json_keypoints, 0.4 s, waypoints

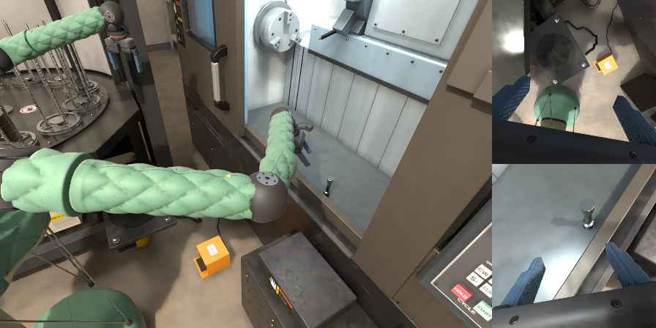R 734 -851 882, -1 -61 -79, -100 1 1, 80. L 807 -18 1146, 0 0 -100, 0 -100 0, 110. Camera -177 -833 1580, 74 20 -64, 27 -96 0
{"right": {"points": [735.8, -778.3, 977.4, 784.5, -851.8, 881.7, 684.0, -851.0, 882.8]}, "left": {"points": [807.2, -18.4, 1266.2, 807.2, -83.1, 1146.1, 807.0, 46.9, 1146.4]}}

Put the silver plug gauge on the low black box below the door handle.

{"right": {"points": [714.3, -864.7, 949.2, 750.8, -941.5, 850.8, 652.0, -923.4, 851.2]}, "left": {"points": [807.3, -18.3, 1265.9, 807.1, -83.0, 1145.8, 807.1, 47.0, 1146.1]}}
